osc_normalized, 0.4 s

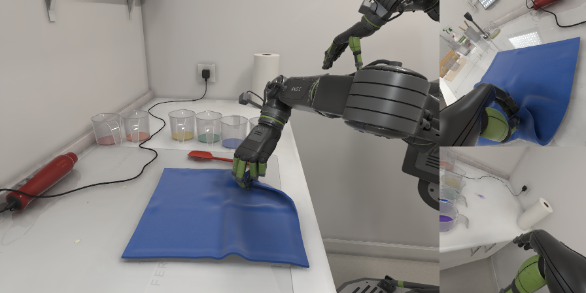R 355 62 1135, 0 0 -100, 100 0 0, 96, tips 15 -12 123, 21 106 124, 4 106 125, -13 107 122, -28 104 102. L 281 515 924, -1 -1 -100, 16 -99 1, 1, tips 16 -43 121, 23 -60 124, 6 -59 123, -10 -41 58, -21 -41 53. Camera -162 945 1281, 72 -56 -40, -61 -79 0

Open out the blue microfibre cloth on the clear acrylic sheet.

[0.000, 0.000, 0.000, 0.000, 0.000, 0.000, -1.00, 0.000, 0.000, 0.000, 0.000, 0.000, 0.000, 0.000, 0.000, 0.000, 0.000, 0.000, 0.000, 0.000, 0.000, 0.000, 0.004, -0.010, 0.005, 0.000, 0.000, 0.000, 1.00, 0.003, -0.009, -0.002, -0.002, 0.014, 0.001, 0.001, 0.013, 0.001, -0.003, -0.005, -0.009, 0.000, -0.006, -0.006]
